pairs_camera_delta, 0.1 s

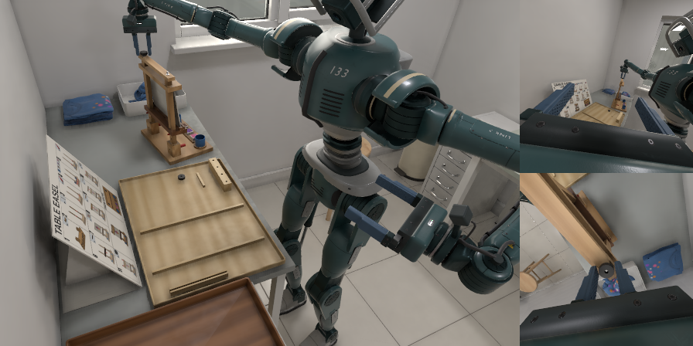R -422 -442 1379, -5 80 60, -98 8 -20, 30. L 194 43 675, -76 -53 38, 63 -44 64, 110. Base. Camera 876, 6 -79 -61

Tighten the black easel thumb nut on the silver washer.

R: position x=+0 y=+0 z=+0 grip=-3 | base forward=+0 left=+0 turn_left=+0.0
